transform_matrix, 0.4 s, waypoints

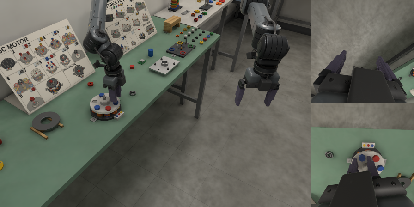R 388 -338 86, 0 0 -100, 93 -36 0, 30. L 570 169 228, 0 0 -100, 0 -100 0, 94. Base. Camera 1244 -185 788, -76 2 -65, 0 100 3
right matrix: 0.356 0.934 0.003 0.388 0.934 -0.356 -0.001 -0.338 0.000 0.003 -1.000 0.086; gripper: 0.030
left matrix: 1.000 0.000 0.000 0.570 0.000 -1.000 0.000 0.169 0.000 0.000 -1.000 0.228; gripper: 0.094
base: 0.000 0.000 0.000

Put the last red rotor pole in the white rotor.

right matrix: 0.357 0.934 0.002 0.389 0.934 -0.357 0.000 -0.339 0.000 0.002 -1.000 0.088
